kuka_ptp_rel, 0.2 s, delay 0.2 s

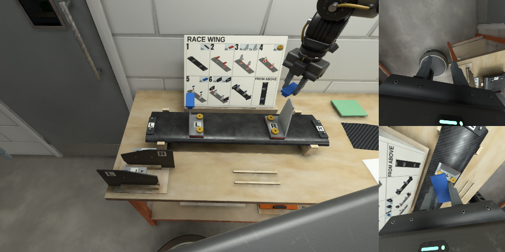R joints 123 55 -129 93 -77 17 12, 507 -488 269, 0 0 -100, -93 -38 0, 31. L joints 127 56 -128 119 -75 14 13, 441 400 273, 0 0 -100, 69 -72 0, 46. Torso joints 816. Base. Head -15 52. Camera 123 -20 684, 59 -16 -79, -25 -97 0

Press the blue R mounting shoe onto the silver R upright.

R: PTP_REL {A1 0.30, A2 1.00, A3 -0.24, A4 2.99, A5 0.89, A6 -0.81, A7 -12.58}
R: GRIP(0.9)
